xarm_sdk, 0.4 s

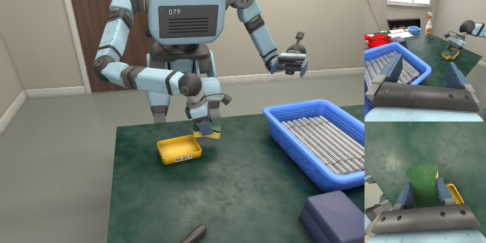R 691 -34 83, 10 36 -93, 97 -26 0, 49. L 583 295 234, 77 -63 -7, -64 -76 -13, 94. Camera 1394 -245 604, -81 14 -57, 16 99 1
right.set_servo_cartesian([690.8, -34.5, 83.4, 179.9, -21.9, 75.2])
right.set_gripper_position(443)
left.set_servo_cartesian([582.6, 295.0, 234.0, -117.5, -81.3, -102.3])
left.set_gripper_position(850)

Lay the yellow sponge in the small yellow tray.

right.set_servo_cartesian([711.9, -109.2, 79.4, 179.8, -21.9, 92.2])
right.set_gripper_position(426)
left.set_servo_cartesian([582.6, 295.1, 233.8, -117.5, -81.3, -102.2])
